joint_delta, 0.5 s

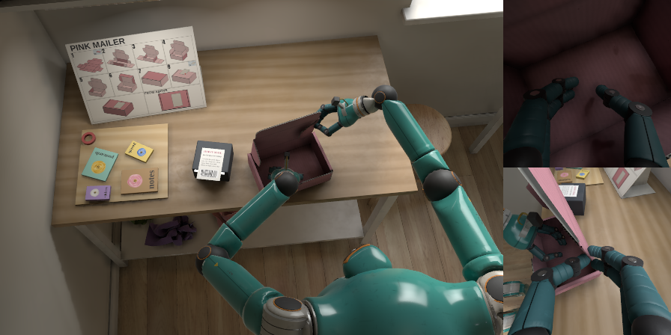R joints 78 13 -24 35 82 -74 25, 635 56 976, 9 75 -65, 99 -11 1, 0, tips 0 -4 139, 12 8 143, -12 13 145. L joints 45 41 -44 101 32 -73 133, 547 162 827, 54 -9 -84, -21 -98 -3, 28, tips 0 22 145, 12 -20 147, -12 -26 149. Torso joints 487. Base. Camera -128 297 2286, 44 -2 -90, -9 -100 -3

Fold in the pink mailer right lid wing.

R507498502488503497496519t500485503i500514501m500513501 L490498501482514528490499t500500500i500499500m500504501 T499 B500500500
